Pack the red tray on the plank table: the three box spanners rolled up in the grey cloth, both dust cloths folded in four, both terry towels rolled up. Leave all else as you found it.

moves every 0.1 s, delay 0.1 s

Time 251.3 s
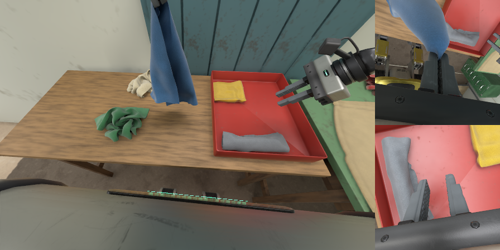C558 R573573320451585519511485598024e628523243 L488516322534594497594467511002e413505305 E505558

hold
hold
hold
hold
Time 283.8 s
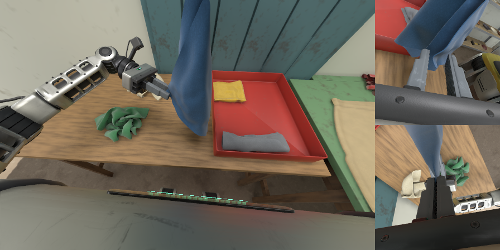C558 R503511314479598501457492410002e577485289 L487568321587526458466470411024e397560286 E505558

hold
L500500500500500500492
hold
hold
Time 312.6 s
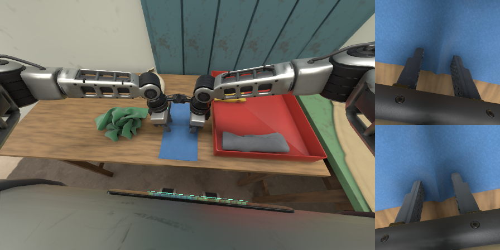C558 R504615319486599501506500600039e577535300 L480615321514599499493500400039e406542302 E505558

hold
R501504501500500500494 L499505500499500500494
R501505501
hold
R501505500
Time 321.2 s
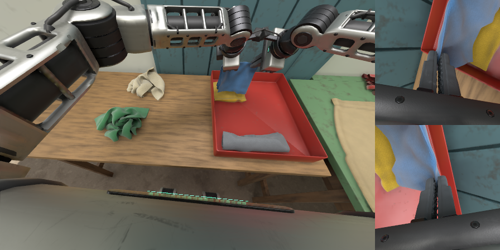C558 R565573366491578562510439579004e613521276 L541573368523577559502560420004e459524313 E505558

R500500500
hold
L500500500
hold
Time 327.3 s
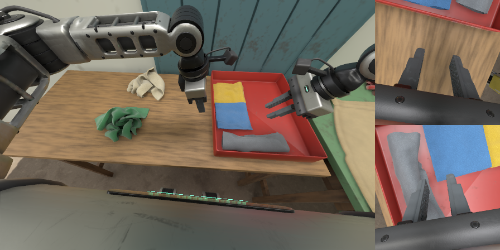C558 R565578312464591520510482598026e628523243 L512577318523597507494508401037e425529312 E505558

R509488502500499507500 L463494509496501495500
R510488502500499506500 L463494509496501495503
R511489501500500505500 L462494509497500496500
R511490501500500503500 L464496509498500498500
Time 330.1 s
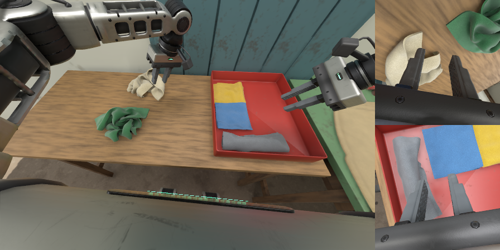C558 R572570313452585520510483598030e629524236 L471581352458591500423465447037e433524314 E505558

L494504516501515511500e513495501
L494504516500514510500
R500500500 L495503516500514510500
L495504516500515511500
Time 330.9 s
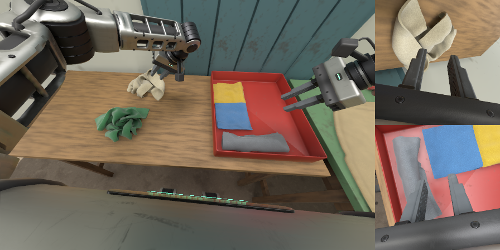C558 R572570313452585520511483598030e629524236 L466584365437575522422441479031e443524314 E505558

L496504516500515511500
L496504516500515511495
L496504516500515511500
L495504516500515510500
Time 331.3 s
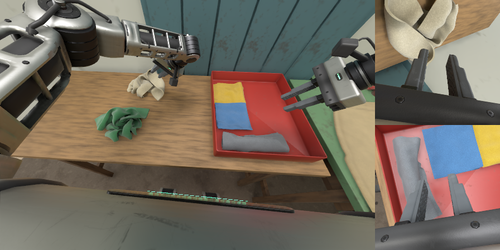C558 R572570313452585520510483598030e629524236 L464586373432563538431428498027e446525314 E505558

L496505516500515510500
L496505516500514511500
L497505515500515511500
L497505515500515511503
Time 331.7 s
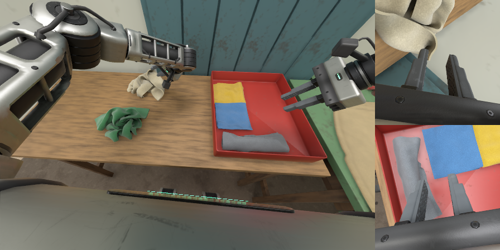C558 R572570313452585520510483598030e629524236 L462588380433553552445418512027e447526314 E505558

L496505516500515510500
L496505516500515510494e493507500
L496506515499514510500e493509500
L497507514500513510500e493510499
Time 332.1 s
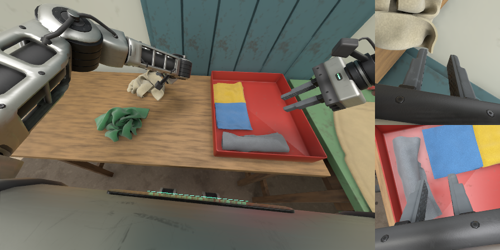C558 R572570313452585520510483598030e629524236 L461590386438544565460411521030e445528314 E505558

L495507513500508506500e494511499
L495509510500503502500e498511499
L497505506e499507499
hold
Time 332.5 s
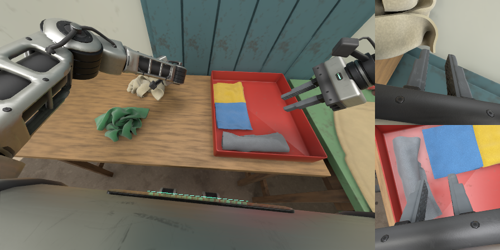C558 R572570313452585520510483598030e629524236 L459593392443537574474407527024e443532314 E505558

hold
hold
L495503506
L491506511
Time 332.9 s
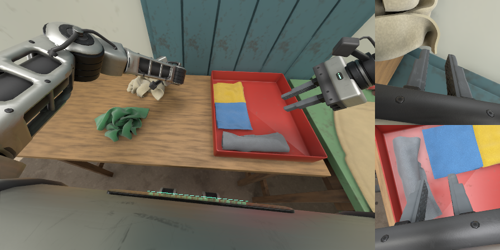C558 R572569313452585520510483598030e629524236 L459593392444537574474407527024e443533314 E505558

L490508513
L491508513
L490507513
L490507513
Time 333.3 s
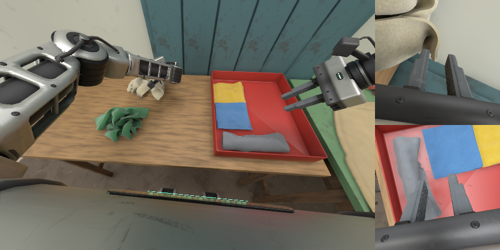C558 R572569313452585520510483598030e629524236 L455596398444537574474407526024e444537313 E505558

L490507513
L491507512
L495504507
L498501503
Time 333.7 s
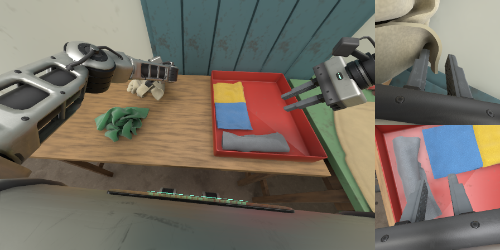C558 R572569313452585520510483598030e629524236 L451599403443537574474407526024e446541312 E505558

hold
L500500500500500500494
hold
L500500500500500500494
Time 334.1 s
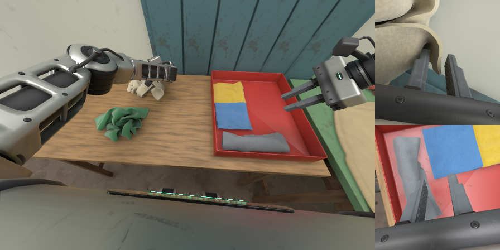C558 R572569313452585520510483598030e629524236 L450600404444537574474407527018e446542312 E505558

hold
hold
hold
L500500500500500500494
L500500500500500500494
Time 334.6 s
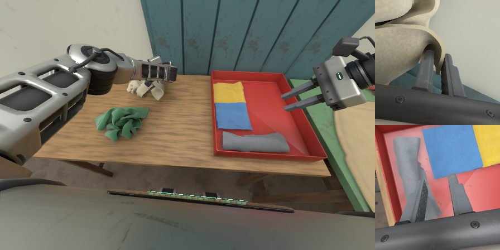C558 R572569313452585520510483598030e629524236 L450600404444537574474407527012e446542312 E505558

hold
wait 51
L501491498
L502482497500499499500
L502478495500494496500
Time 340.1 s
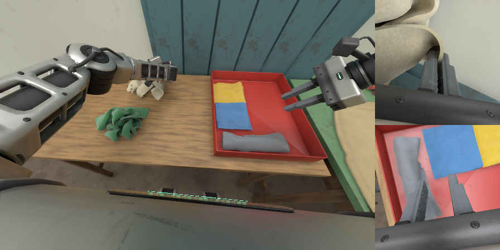C558 R572569313452585520510483598030e629524236 L450599403444537574474407527004e446540313 E505558

L502480494501489492500
L503480493501487490500
L503481492501486490500
L503481492501485490500
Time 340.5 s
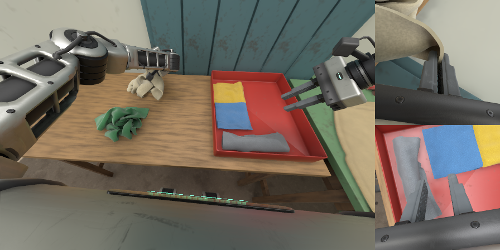C558 R572569313452585520510483598030e629524236 L451590401439542567461410522004e445535314 E505558

L503481492501485489500
L504481492501485489500
L504481491501485490500
L504482490500485490500
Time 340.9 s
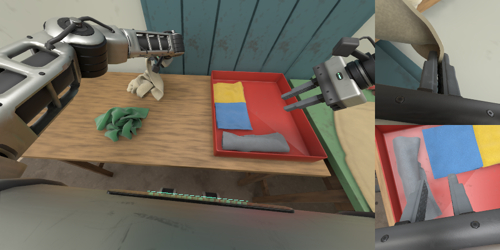C558 R572569313452585520510483598030e629524236 L453581398433552553444418510004e448531314 E505558

L505481490501486490500
L505481490501486490500
L505482490501485489500
L506482490501485489500
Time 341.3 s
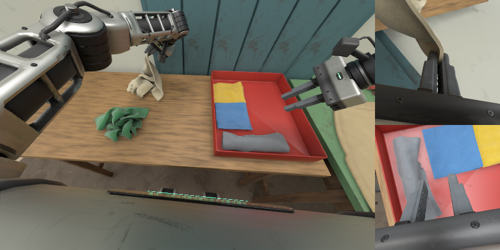C558 R572569313452585520510483598030e629524236 L455574393432562539432427496004e451527314 E505558

L506482489501485490500
L506482489501486490500
L506482489501486490500
L506482489501485489500
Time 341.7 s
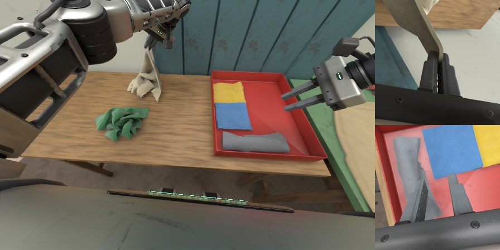C558 R572569313452585520510483598030e629524236 L457567389435571527424437481004e455522314 E505558

L507482489501485489500
L508482488500486490500
L508483488500486490500
L508483489501485490500
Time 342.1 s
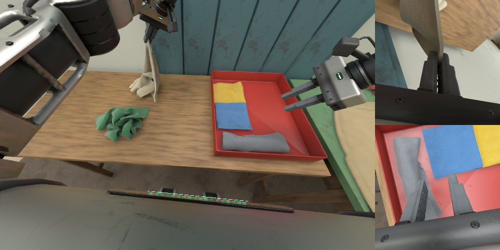C558 R572569313452585520510483598030e629524236 L460559385442580515421450464004e458518313 E505558

L508483489501485490500
L508482488501486490500
L508482488501486489500
L507482489501485489500
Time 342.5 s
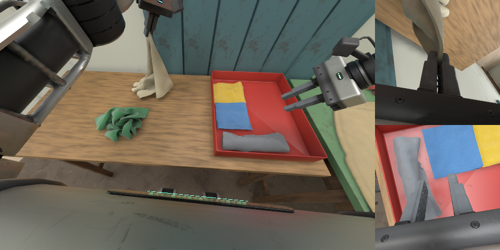C558 R572569313452585520510483598030e629524236 L463552380453588504424462447004e462513311 E505558

L509483488500485490500
L510482488500486490500
L509483488501485489500
L508482489501485489500
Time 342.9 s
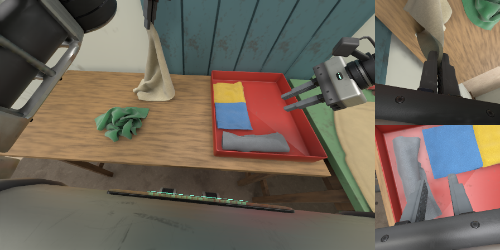C558 R572569313452585520510483598030e629524236 L468543374469595496434475429004e460508311 E505558

L508483489500485490500e481487499
L510482489501486490500e479486499
L509482489501486489500e477489499
L509483489501485489500e478493499
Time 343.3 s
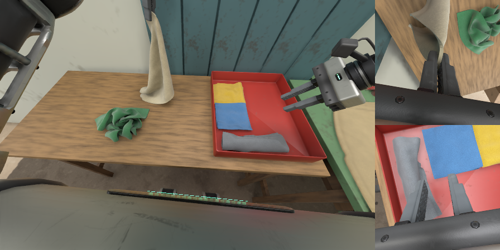C558 R572570313452585520511483598030e629524236 L471536369485599492448486416004e451503311 E505558

L510482490500485489500
L510481490501486489500
L510481490501486489500
L509481490501485489500e479494497
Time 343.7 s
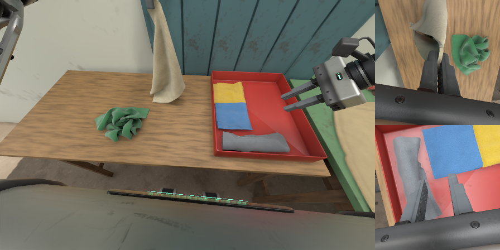C558 R572570313452585520510483598030e629524236 L476528365503600493465494406004e442501310 E505558

L510481491500485489500e481492495
L510481492500485489500e483493495
L509482493500487490500
L505488496500492494500
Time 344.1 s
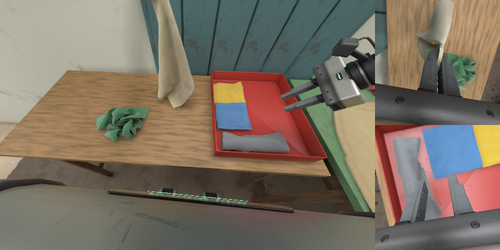C558 R572570313452585520510483598030e629524236 L480520361520598496486499401004e434498309 E505558

hold
hold
L500501500500500500500
hold
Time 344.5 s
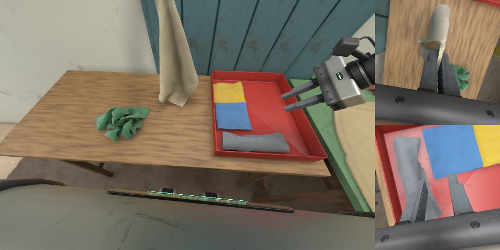C558 R572569313452585520510483598030e629524236 L481517360525597498493500400004e432497308 E505558

hold
hold
hold
hold
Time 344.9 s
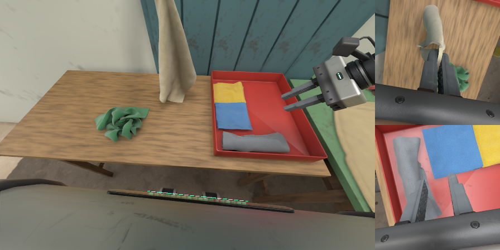C558 R572569313452585520510483598030e629524236 L481517360525597498493500400004e432497308 E505558

hold
hold
hold
hold
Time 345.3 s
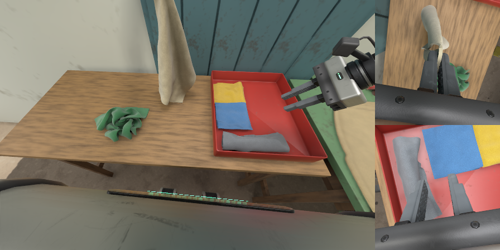C558 R572569313452585520510483598030e629524236 L481517360525597498493500400004e432497308 E505558

hold
hold
hold
hold
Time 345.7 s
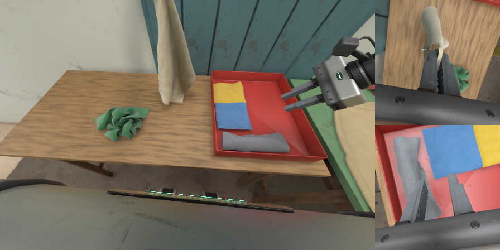C558 R572569313452585520510483598030e629524236 L481517360525597498493500400004e432497308 E505558

hold
hold
hold
hold
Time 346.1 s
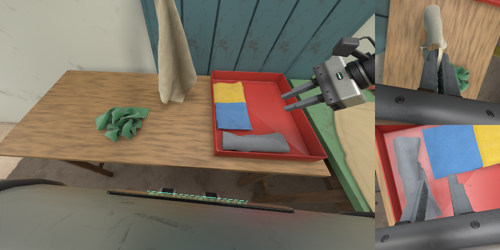C558 R572569313452585520510483598030e629524236 L481517360525597498493500400004e432497308 E505558

hold
hold
hold
hold
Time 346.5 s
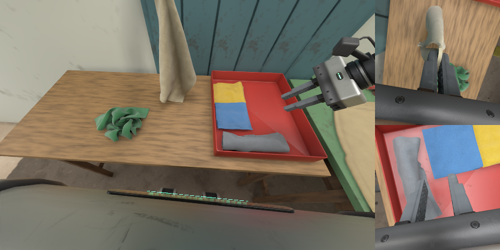C558 R572569313452585520510483598030e629524236 L481517360525597498493500400004e432497308 E505558

hold
hold
hold
hold
